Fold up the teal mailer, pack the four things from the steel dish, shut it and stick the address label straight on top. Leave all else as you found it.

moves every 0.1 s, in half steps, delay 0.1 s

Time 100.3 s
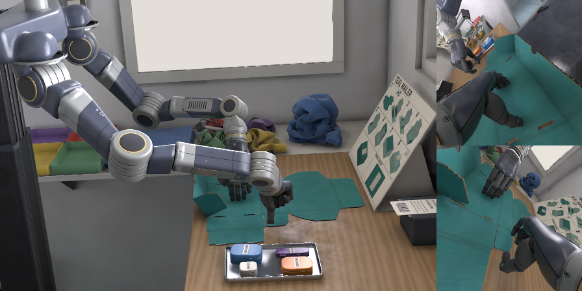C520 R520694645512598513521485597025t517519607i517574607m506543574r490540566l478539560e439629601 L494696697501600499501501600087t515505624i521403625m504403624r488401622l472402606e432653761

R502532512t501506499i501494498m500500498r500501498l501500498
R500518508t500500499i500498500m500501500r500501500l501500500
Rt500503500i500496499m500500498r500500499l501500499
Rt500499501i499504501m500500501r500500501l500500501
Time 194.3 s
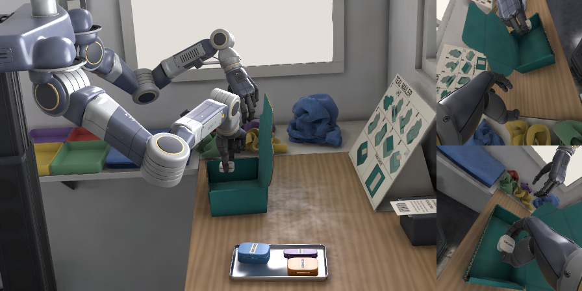C520 R490671686500600500510500600035t515522624i524571625m506572625r490543556l478541551e458628587 L503657751505598520457485589052t515487624i524420625m506420625r490460567l478461559e425637777

R478512584500478498500
R483542557500486498500
R489566529502494500500
R495576510502498500500e487532515
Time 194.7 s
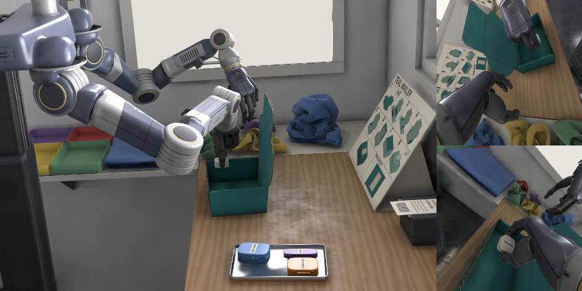C520 R486677702500600499495501600035t515522624i524571625m506572625r490543556l478541551e464628603 L503657752505598519457485589052t515487624i524420625m506420625r490460567l478461559e425637777

R498570498e487526507
R498556496
R498540496
R498528496
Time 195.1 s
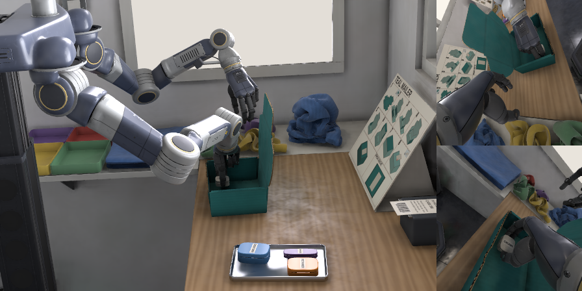C520 R486691703500600500495500600035t515522624i524571625m506572625r490543556l478541551e462634605 L503657751505598519457485589052t515487624i524420625m506420625r490460567l478461559e425637777

R498516496
R498506498
hold
hold
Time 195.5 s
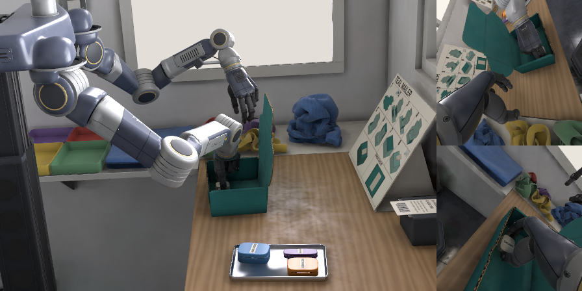C520 R486694703500600500495500600035t515522624i524571625m506572625r490543556l478541551e460637606 L503657751505598519457485589052t515487624i524420625m506420625r490460567l478461559e425637777

Rt500511498i499495499m500495498
Rt500504500i500498500m500498500
Rt500499500i500501500m500501500
Rt500498500i500502500m500502500
Rt500497500i500503500m500503500
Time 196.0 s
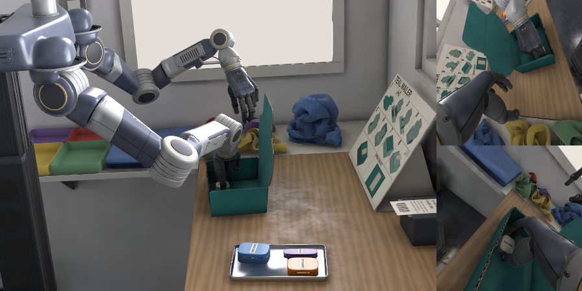C520 R486694703500600500495500600038t514520625i524572625m506573625r490543556l478541551e460637606 L503657751505598519457485589052t515487624i524420625m506420625r490460567l478461559e425637777

R498498498t500497500i500504500m500504500
Rt500497500r500499501l500499501
Rr500499502
Rl500500502
Rr500500502l501500502
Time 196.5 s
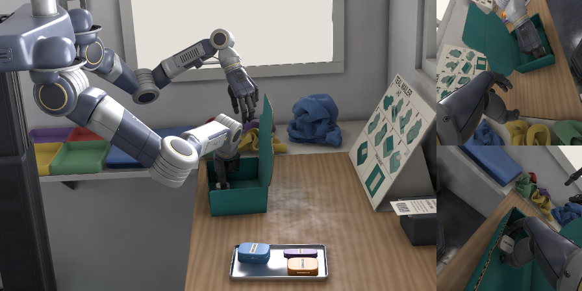C520 R486694703500600500495500600045t514517625i524576625m506576625r490542556l478541552e460637606 L503657751505598519457485589052t515487624i524420625m506420625r490460567l478461559e425637777

hold
R498498498
R498490498
R500456498r500499502l500500501
R500420498r500500502l501498503e521464494
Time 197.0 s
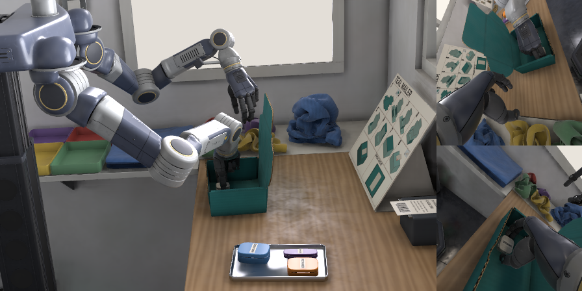C520 R486692702500600500495500600046t514516625i524577625m506577625r490542559l478541554e460636605 L503657751505598519457485589052t515487624i524420625m506420625r490460567l478461559e425637777

R498402500t501500500r500500502e525454494
R498406500r500500502l501499503e522458496
R496444498i500501500r500500502l500500502
R496482498r500500502l500500502
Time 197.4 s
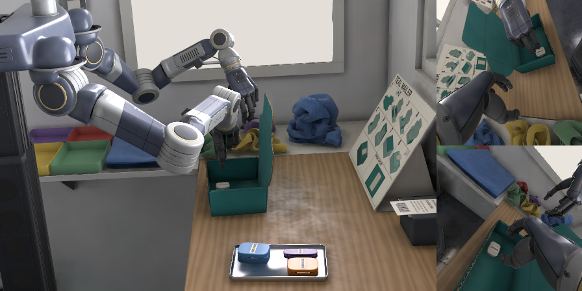C520 R487673703500600500495500600046t515516625i524577625m506577625r490542562l479539557e465628604 L503657751505598519457485589052t515487624i524420625m506420625r490460567l478461559e425637777

Rr500500502l500500502
hold
Rr500499501
Rr500499501
hold
R498500498r500499501
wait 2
